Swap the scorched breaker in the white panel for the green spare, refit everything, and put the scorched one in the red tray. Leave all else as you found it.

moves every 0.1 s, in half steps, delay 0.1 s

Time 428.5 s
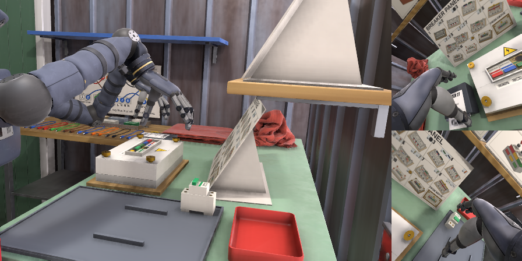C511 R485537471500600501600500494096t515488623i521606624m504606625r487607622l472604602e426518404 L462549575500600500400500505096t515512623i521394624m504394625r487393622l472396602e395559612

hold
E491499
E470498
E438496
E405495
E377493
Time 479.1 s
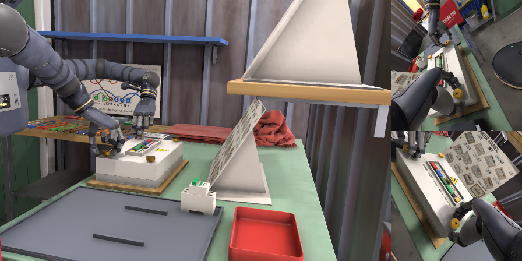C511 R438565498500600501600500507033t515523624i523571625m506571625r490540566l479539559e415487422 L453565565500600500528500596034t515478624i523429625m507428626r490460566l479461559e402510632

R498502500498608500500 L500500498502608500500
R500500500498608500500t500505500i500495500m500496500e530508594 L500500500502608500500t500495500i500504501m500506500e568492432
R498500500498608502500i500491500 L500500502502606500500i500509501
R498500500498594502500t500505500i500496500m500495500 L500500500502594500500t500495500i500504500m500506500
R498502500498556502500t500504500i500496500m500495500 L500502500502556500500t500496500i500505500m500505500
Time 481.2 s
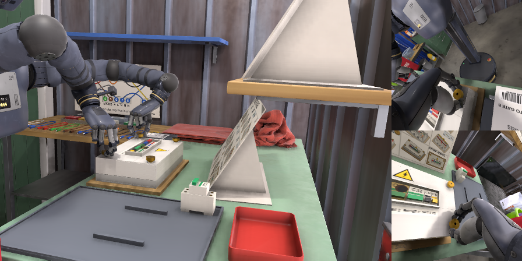C511 R439565498500600500587500451019t515529624i523564625m506563624r491541557l478541552e419488433 L453565565500600500575500566020t515472624i524438625m506436625r490459557l478459551e410510625

R498500500500390500500t501509498i500495499r499501499e460496398 L500498502500390500500r500498499
R498500500500390500500t501508498m500498499r500501499 L500500502500388498500t502492498
R498500500502390500500e450510405 L500500502500388498500t502493498e419496553
R498500500502402500500m500498499r500501499e456498431 L500498502500400498500
R498500500500418502500 L500498502498418498500
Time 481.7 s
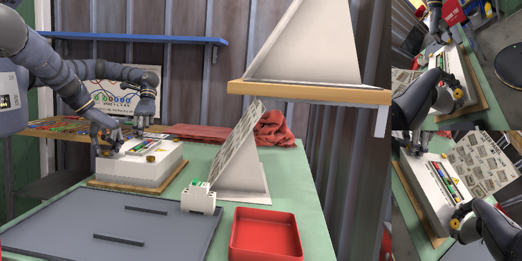C511 R439565497500600500588500547019t515530624i524565626m506563625r490542556l478541551e408488409 L453565565500600501485499599019t515471624i524437626m506436625r490457556l478459551e391509639

R498500502500428502500t501507498e477480483 L500500502498428498500
R498500502500434502500t501506499 L500498502500432500500
R498500500502438500500 L498498502500438500500
R500500500502442500500e505550478 L498500502502442500500t500494499i498506498
R500500502500442500500e512588471 L498500502502442500500
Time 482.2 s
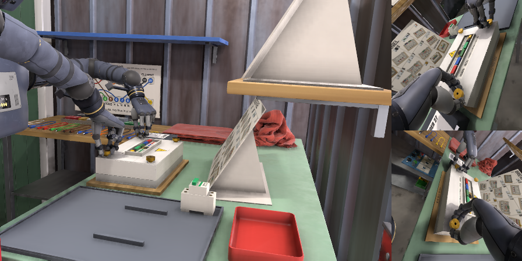C511 R439565497500600500543500590019t514529624i524564626m506564625r490543556l478541551e405489405 L453565565500600499430500571019t517471624i524437626m506436625r490457556l478459551e384509642

R500500500500434500500e517610479 L498502500502434500500
R498500500500422500500e522616497 L498500502502424500500
R498500500500414500500e529596520 L498500502502414500500
R498500500500406500500 L498500502502406500500
R498500500500398500500 L498500502502398500500
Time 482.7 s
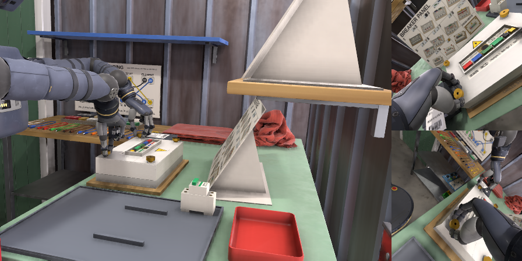C511 R439565497500600500477500597019t514529624i524564626m506563625r490543556l478541551e412513407 L453565565500600500401500511019t517471624i523436626m506436625r490457556l478459551e392507638

R498500500498392500500 L498500502500392500500t498495498
R498500500498390498500t503508498e547506589 L500500502500390500500e594480424
R498500500498390498500e542488592 L498498502502390502500
R498500500498390500500e536482592 L498498500502390502500e575470415
R498500498498390500500e527478589 L498500498502390502500t498493499m501501499e559446414
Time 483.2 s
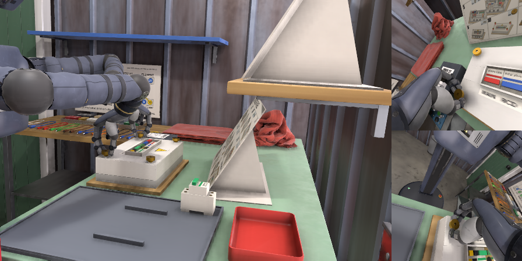C511 R439565498500600501406500534019t515529624i524564625m506563624r490543556l478541551e423515429 L454565565500600499436499423020t517472624i523437625m506437625r490457556l478459551e415502619

R498498498498398500500e519466577 L498498498502398500500e541430419
R498496498498434500500e509464548 L498494500502434500500e521446445
R498496498 L498492500
R498492498e498478504 L498490500500496500500e498484494
R500486498e498474502 L498486500i500504499
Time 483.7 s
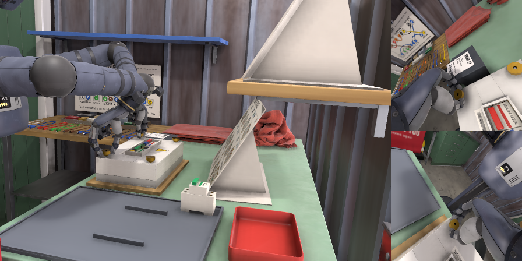C511 R439565498499600500403499475019t515528624i524563625m506563624r490543556l478541551e425508440 L454564565500600500490500400020t515472624i523438625m507437625r490457556l478459551e420491608

R500480498e498480500 L498480498t500492498
R498478498e498486498 L498478498t500495499i500503499m500501500r500501501l500500501
R498480500 L498480500t501495499
R500482500 L500482500i499503499r500501502l501500502e494480498
R500486502 L500486502m500502499e494476494
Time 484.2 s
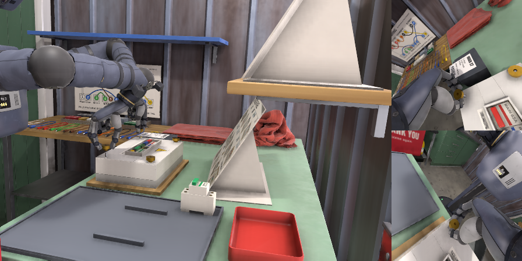C511 R438560497500600500403500476019t516529624i524564625m506563624r490543556l478541551e424504440 L453560565500600500490500400020t514472624i524438625m507436625r490458557l478459551e419487608

R500490500 L500490500e496480492
R500494500 Le498490496
L500498500
hold
hold
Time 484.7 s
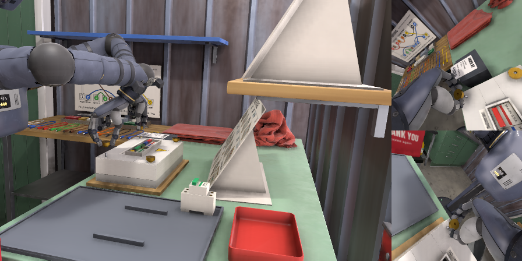C511 R439558497500600500403500476019t516529624i524564625m506563624r490543556l478541551e424503440 L453558565500600500490500400020t515472624i524438625m507436625r490458558l479459553e418485607

R503500490500514500500 L508498502500508500500
R511500477500532500500t501507498m500499499 L518498503500516500500
R521500457502558500500m500499500 L534498504500528500500t502496499r500500501l500501501
R529498442502582500500e475502411 L548498505500540500500
R534498430500596500500t500507499r500500501e464496400 L563498508500554500500t502495499
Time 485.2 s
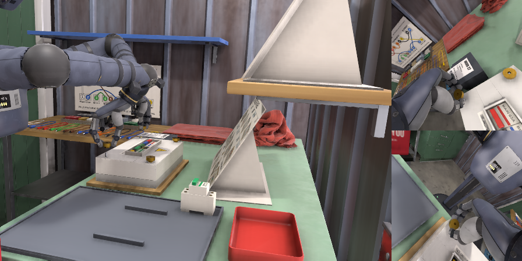C511 R442558491500600500400500507020t516529624i524564625m506563624r490543556l478541551e421504428 L459558566500600500475500403021t515473624i524438625m507436625r490458559l479459553e417485609

R536498428500602500500e452494395 L571498510500562498500t501494499
R536498428500604500500e444498395 L575498512500566498500r500500499e482506529
R534496428500602500500e436498400 L577498513500568498500t500493499i499504499l500499499e482508529
R536498428500602498500e430496408 L577498513500568498500e482514531
R536498428500602498500e427492416 L575502514500568498500r500500499e484520529
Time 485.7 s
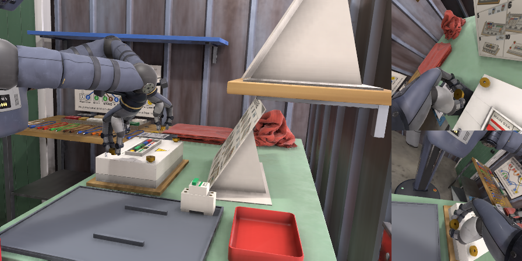C511 R452558473500600500447500585020t515529625i524564625m506563625r490542557l478541551e407503402 L478557569499600500426500433020t516472624i524437625m507436625r490458558l478459553e413488616

R536496428502604500500e424490426 L573510512498568498500e490526527
R534498428502604500500e426486436 L569520512498568498500e491526523
R534502430500602500500e431480450 L563534510498566498500
R534506434500600498500e442478463 L555544511498564498500
R529518444500594498500e452474475 L545550509500554498500
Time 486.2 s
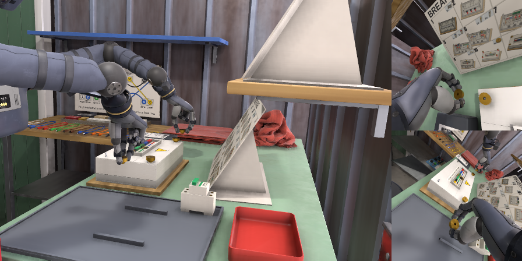C511 R461558453499600500538500592020t515529625i524564625m506563625r490542557l478541551e389499386 L496563572499600500401499487020t516472624i524437625m507436625r490458558l478459553e412495620

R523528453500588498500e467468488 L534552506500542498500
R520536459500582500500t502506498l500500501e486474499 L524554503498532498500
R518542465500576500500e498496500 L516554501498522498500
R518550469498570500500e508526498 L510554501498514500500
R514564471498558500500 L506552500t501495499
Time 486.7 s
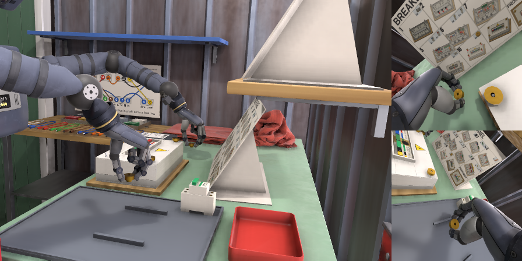C511 R467567442500600501592500540020t515529624i524564625m506563625r490543557l478541552e385497384 L503577573500600500402500519020t516472624i524437625m507436625r490458558l478459553e416503619

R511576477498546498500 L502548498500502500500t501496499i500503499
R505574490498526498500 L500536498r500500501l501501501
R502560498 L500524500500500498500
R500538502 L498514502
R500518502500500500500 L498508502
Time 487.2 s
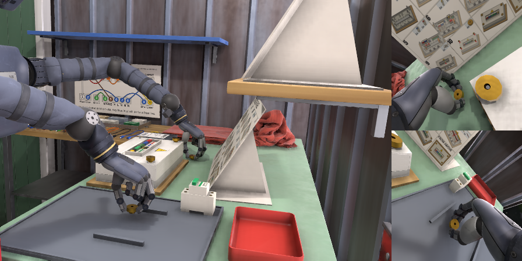C511 R469584438500600500599500514020t515529624i524564625m506563625r490543557l478541552e389505385 L504587573500600500402500521020t516472624i524438625m507436625r490458559l479460553e417507618

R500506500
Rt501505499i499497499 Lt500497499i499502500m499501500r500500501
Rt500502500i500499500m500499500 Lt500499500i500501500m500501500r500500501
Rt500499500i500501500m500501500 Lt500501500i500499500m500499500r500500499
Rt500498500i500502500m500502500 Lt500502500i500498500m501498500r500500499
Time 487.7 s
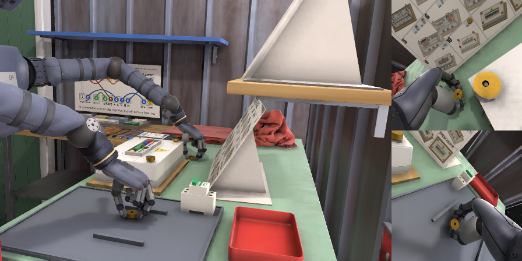C511 R469585438500600500599500514021t515528624i524564626m506563625r490543557l478541552e389505385 L504587573500600500402500521021t516473624i524438625m507436625r490458560l479460554e417508618

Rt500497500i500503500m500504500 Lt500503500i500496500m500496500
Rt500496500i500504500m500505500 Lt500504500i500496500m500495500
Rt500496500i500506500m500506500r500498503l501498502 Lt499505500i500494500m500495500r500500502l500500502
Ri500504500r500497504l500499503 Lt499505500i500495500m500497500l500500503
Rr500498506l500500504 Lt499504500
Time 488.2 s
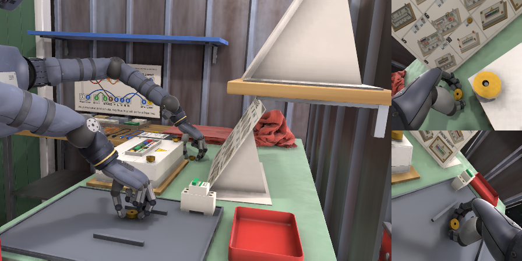C511 R469585438500600500599500513031t515523624i524570626m506570625r490541559l478540553e389505385 L504587573500600500402500521032t516477624i524432625m507430625r490458560l479460554e417508618

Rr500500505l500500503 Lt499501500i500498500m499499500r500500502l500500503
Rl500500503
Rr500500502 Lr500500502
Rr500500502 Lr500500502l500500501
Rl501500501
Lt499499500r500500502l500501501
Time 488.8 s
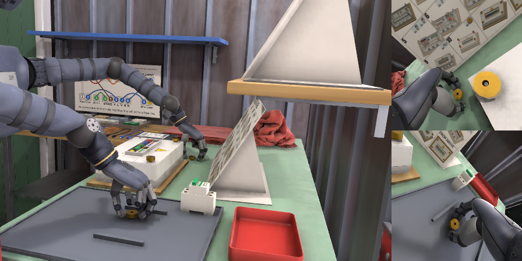C511 R469585438500600500599500513033t515523624i524571626m506571625r490540566l478540558e389505385 L504587573500600500402500521036t515479624i524429625m506428625r490458564l478460559e417508618

Lr500501501
R500496500l500499501 L500498500
R500488500 L500494500t500499500r500501501l501500501
R500470500e496482500 L500482500
R500450500500504500500e492470500 L500470500r500501501
R500428500500514500500 L498456500500504500500
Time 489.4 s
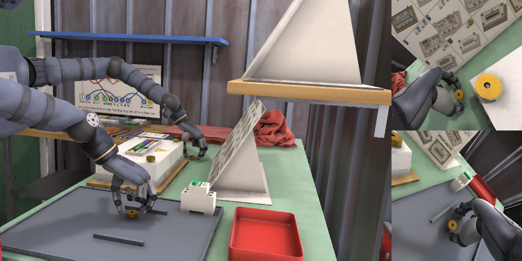C511 R470579438500600500599500512033t515523624i524571626m506571625r490540566l478539559e388502385 L504584573500600500402500521034t514478624i524429625m506428625r490459566l479461560e416506618

R498414504500526500500l501500500 L498444500500512500500
R501410520500540500500 L500430500500528500500
R502420538500552502500e536448540 L500424500500544500500
R506438564498558502500 L496428498500560502500e491514513
R509456588498558500500 L490434493500572502500
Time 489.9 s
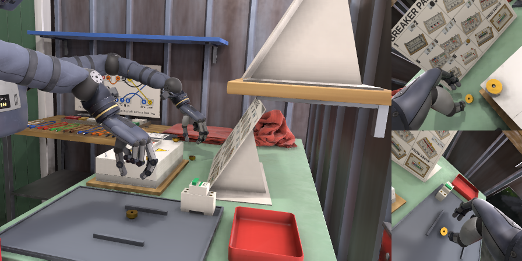C511 R470559445500600500597500474033t515523624i524571626m506571625r490540566l479539559e394490392 L503566573500600500413500550034t514478624i524429625m506428625r490460566l479461560e413505622

R510474602500558500500 L481444481500578500500
R510486606500558500500 L472452470498580500500
R508492606500558502500e580482630 L460466460500582500500
R508496606500558502500e568490636 L453476453500582500500
R508496604500556500500e556502633 L453486455500574500500
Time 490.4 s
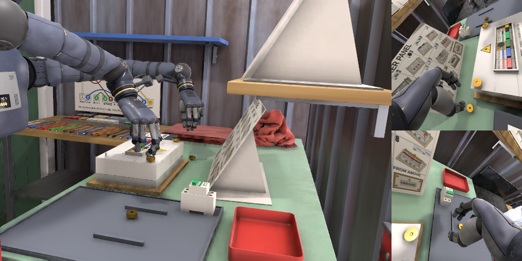C511 R472554473500600500570501428033t515523624i524571626m506571625r490540566l479539559e414485424 L495555564500600500469500595034t514478624i524429625m506428625r490460566l479461560e417509618

R508498596500550500500e543512624 L458494462500562500500
R506498574500538500500 L468498472500546502500
R503498548500526500500 L479500479500530502500
R501498522 L489498489502516500500
R500500506500504500500
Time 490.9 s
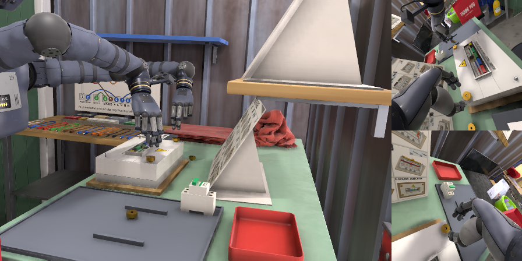C511 R473554490499600500545500411033t515523624i524571626m506571625r490540566l479539559e421487446 L488554558500600500506500600034t514478624i524429625m506428625r490460566l479461560e421510613

hold
hold
R500506500500514498500 L500508500500514500500
R500514500500530498500 L500516498500530500500e520502471
R500530500500548500500 L500530498500548502500e527510452
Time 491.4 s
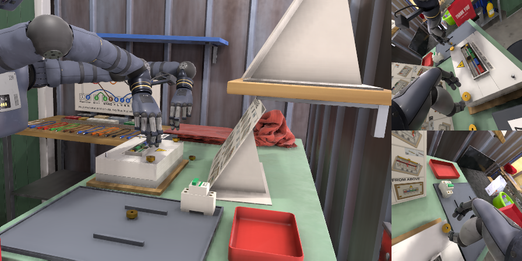C511 R473555490500600500534500406033t515523624i524571626m506571625r490540566l479539559e422489448 L487555558500600500517500599034t514478624i524429625m506428625r490460566l479461560e423510610

R500540500500558500500 L500540498500558502500e534520438
R498546500500546500500e514550529 L500546498500548500500e529522448
R498542500500528500500e513552513 L500540498500528500500
R498528500500512500500e508540502 L498528500500512500500
R498516500t500504500i500495500m500497500e506524502 L498516500t501496500i500504500m500504500
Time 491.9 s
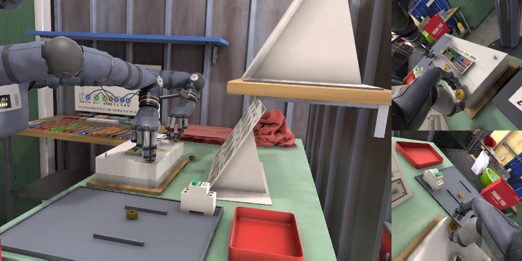C511 R473565490500600500501500400033t515523624i524571626m506571625r490540566l479539559e425501454 L488565557500600500549500587034t514478624i524429625m506428625r490460566l479461560e429514599

Rt500511500i500489500m500489500e502512496 Lt501489500i500511500m500511500
R500502500500498500500t500509498i499495499m500496499r500500499 L500502500500498500500t501491498i499504499m500504499r500500499l500500499
Rt500501500i500497500m500499500r500500501 L502500500500496500500t502477493i498511497m500510496r500500497l500500497
R500500500500498500500t500504499i499496499m500499500r500499500 L500500500t504467485i498515494m499515492
R500498498t502519495i499488497m499490498r500500498l500500499 L500498496t504465485i498517494m499517493r500500497
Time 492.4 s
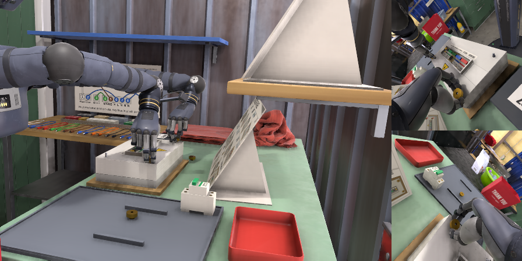C511 R473566490500600500502500400022t515528624i524565626m506566625r490540566l479539559e425502454 L488566558500600500548500588018t515469623i523436625m506435624r490460563l479461558e429515600

Rt504532488i497482494m499484494r500500497l500500497 Lt504469487i498516495m500515494r500500497l501500498
Rt503527490i498485495m499488495r500500497 Lt504468486m500515494l501499498
Rt504527490i498485495m500488495r500500497l501500497 Lt504466484i497516494m500515493r500500497l501499498
R498498498m500489495r500500497 Lr500500497l500500498
Ri497485495r500500497l501501498 Ll500500498
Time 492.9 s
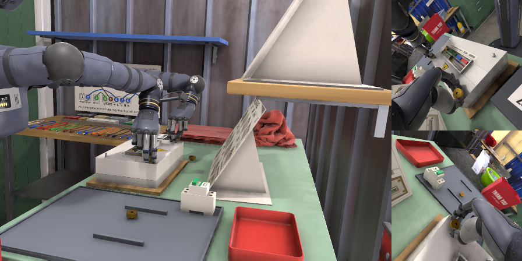C511 R473566490500600500502500400017t515530624i525562625m506562625r490540562l479539556e425502454 L488566558500600500547500588017t515469624i524437625m506437624r491460559l479460555e429515600

Rt503526490i497486495r500500497l500500498 Lr499499498l500500498
Rt503524492i497487496m500490496l500500498
Rt503523492m500491496r500501497l500500498 Lr499499499l500499498
Rt503522492i497488496l500501498
R498498498500492500500t503520493m500492497 L498498496500494500500r500499499
R498498498500480500500i497489496r499501499l500501499 L498498496500480500500
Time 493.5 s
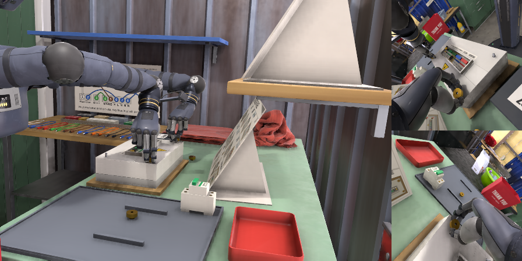C511 R473566490500600500504500400018t515530624i524563626m506562625r490541557l479540552e425502453 L488566558500600500546500589017t515469624i524437625m506437624r490459557l478459552e428515600

R500498498500456500500t502519494l500501499 L500498496500456500500
R500498498500428500500r500501499e491472450 L500498496500428500500r500499499l500499499
R500498498500410500500t501520493i498488496r500501499 L500498498500408500500
R500498498500404500500t500521493r500502499 L500498498500402498500t503469486i497514495m500513494r500499499e441478582
R500498500500424500500t500522492i498487495m499491496 L500498498500424498500t502477491i498511496m500510496r500499499
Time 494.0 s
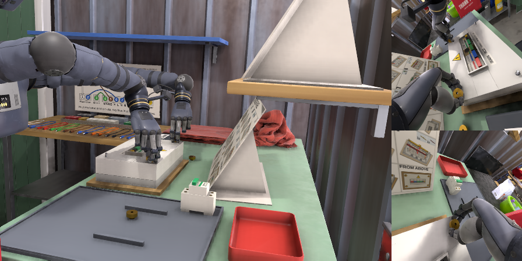C511 R473566490500600499564500423018t516530624i524563626m506562625r490542556l478541551e423496440 L488566558500600501483499599017t515468624i524437625m506437624r490458556l478458551e417513618

R498498500500462500500t501526490i498485495m499490495 L500498498498462500500
R500498500t501528489i497483494m499488495
R500498500t501530488i497482494m500488494 Lt503472489i498512496m500512495
Rt501527489i497484494m500489495 L500498498500500498500t503469486i497514495m500513494
R500498500502500500500t500521493i497487496m500492497 Lt503470487
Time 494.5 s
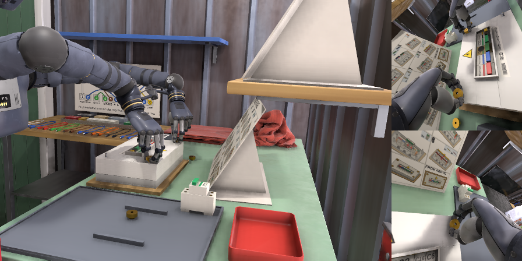C511 R473566490500600499576500435017t516530624i525562626m506562625r490543556l478542551e422495436 L487566557500600500467500594017t515469624i524437625m506436624r490457555l478458550e415512621

Rt500520493i497488496 Lt503469487
Rt500519494i497489496m500493497 Lt504466484i497516494m500515493
R500498500500484500500t500514496i498491497m501495498 L502498500500484500500t503472488i498513495m500512495e492486506
R500498498500452500500t499511497i499493498m501496498e486490461 L502500500500452500500t503476491i498511497m500509497
R498498498500430500500t500509497m501496498 L500500500502430500500t502479492i499509497m500508497
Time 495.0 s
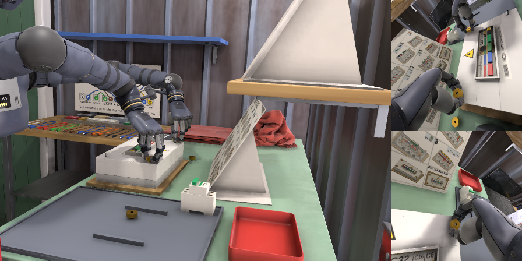C511 R473566490500600500585500448018t515529624i524563626m506563625r490543556l478542551e421495432 L487566557500600500453500588017t515469624i524437625m506436624r490457555l478458550e413509623

R498498500500426500500t500508498i499494498m500497499 L500500500502424500500t501482494i498508498m500507498
R500498500500428500500t500509498i498493498e476500439 L502500500500426500500t501484494e490456503
R498498500500428500500t500512497i498491498m500495498 L500500500500428500500t501485496i498507498m500506498e498450492
R498498500500426500500t500516495i498490497m500493497 L500500500500428502500t501486496i499507498
R500500500502424500500t500515496e475508449 L500500502500424502500t500488497i499506498m501505498
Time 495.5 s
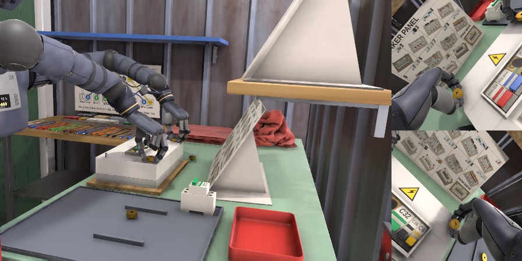C511 R473566490500600499599500512018t515530624i524563626m506563625r490543556l478542551e415495417 L487566557500600500408500540018t515469624i524436625m505436625r490457555l478458550e411498623

R500500500502424502500t500513496m500494497e478500461 L500500502500422500500t500490497i499505498m501504498
R498500498500426502500i498491497m500494498 L500500502500422498500t500492498i499504499m501503499
R500500500500428500500 L500500502500426500500e530484458
R500498500500430500500 L500500502502430500500
R500498500502430500500t501514496e501564482 L500500502502430500500
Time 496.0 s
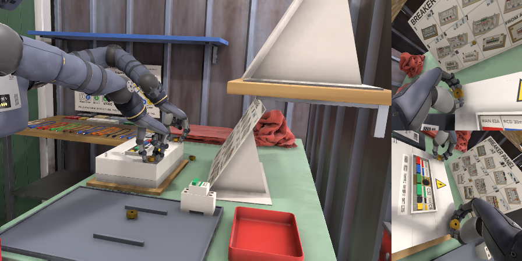C511 R473566490500600499570501571018t514530624i524563626m506563625r490543556l478542551e412499409 L488566557500600500404500473020t515470624i524435625m507435625r490457555l478458550e417494614

R500500500502428500500i498490497m500493497e505590488 L500500502500426502500
R500498500500424500500t501512497i499492498m500495498e514598507 L500500502500424502500
R500500500498418500500e522592533 L500502502500418500500e536498432
R500500500498406500500t500510498i499493498m500496499 L500500502502406500500
R500500500500396500500t500511497i498492497m500495498 L500500502502396502500t502488496i499505498
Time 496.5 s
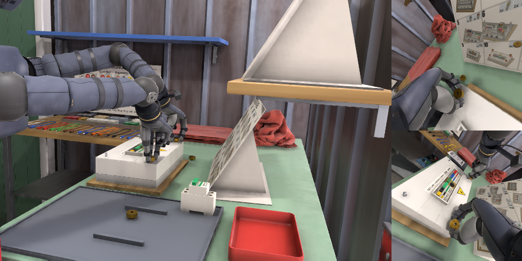C511 R473566490500600499504501600018t515530624i525563626m506563625r490543556l478542551e416520414 L488566557500600500448500415019t514471624i524436625m507436625r490457555l478458550e427494597

R500500498500388500500 L500500500500390502500t503486496i499506498m499504499e533526418
R500500500500404500500t500507498i499495498m500497498 L500500500500406500500t502490498i499504499m500502499
R498498500498460500500t500501500i500499500m500499500 L500500502502462500500t500498500i500501500m500501500
R498500500498520500500t500499500i500501500m500501500 L498500502500522500500t500501500i500499500m501499500
R500500498498570498500t500498500i500503501m500503501e474502425 L498500502500570500500t500503500i500497500m500497500e481476549
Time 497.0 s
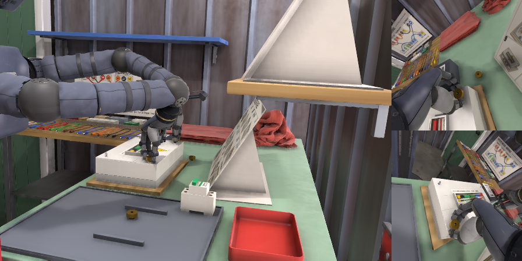C511 R473566490500600500454500589021t515528625i525564626m506564625r490543556l478542551e422522428 L488566557500600500496500400021t514472624i524436625m507436625r490457555l478458550e432498586

R500500498500596498500t500497500i500504500m500504500 L500500500500596500500t500503500i500496500m500495500
R498498498500604500500t500495500i500507500m500506500r500500501l500500501e456484408 L500500500500604500500t500505500i500495500m500494500r500500501l500500501
R498500500502600500500t500495500m500506500r500498504l500500503 L498500500498602500500t500505500r500501504l500502504e461484582
R498498502502592498500i499504500r500499503l500499503 L498500500498594500500t500505500i500497500r500503505l501503504
R498498502502586498500r500498506l501498505 L498500500498586500500t500504500r500502506l500501503
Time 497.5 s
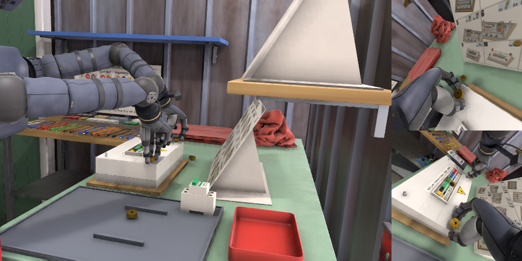C511 R473566490500600499538501592034t515523625i524571626m506571626r490542559l478541553e413517409 L488566557499600500421500439033t514478624i524430625m507430625r490459559l478460554e423493605

R498500502502582500500r500500504l500499503 L500500498498584500500t501500500r500501503l501502503e460506566
R500498502502580500500r500500504l500500503e496482494 L500500498498584498500r500500502l501502503
R500498500502580500500r500500502l500500502 L500500500498582498500r500500502
R500500500500580500500r500500502 L500500500498580498500l500500502e467512546
R502498502500578500500 L500500500498578500500r500500502
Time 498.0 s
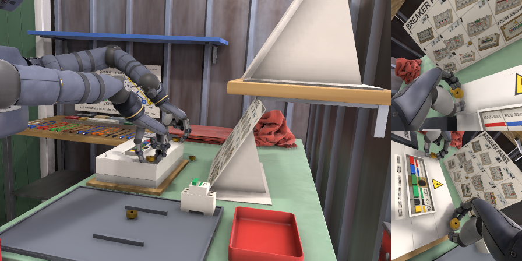C511 R473566490500600500591500542035t515522625i524572626m506572626r490541564l478540558e412511408 L487566557500600500400500509034t515478624i524429625m507429625r490460563l479462557e413496619

R502500504500576500500r500500502l501500501 L500500502500576500500r500500502
R500502502500574500500r500499501 L500500502498572498500r500500502l500499501
R500500500498570500500r500499501 L502500500498570498500
R500500500498570500500l500499501 L502498500498568500500i500500501m499499501l500499501e501548510
R500502500500572500500 L500498500500572500500e508568504
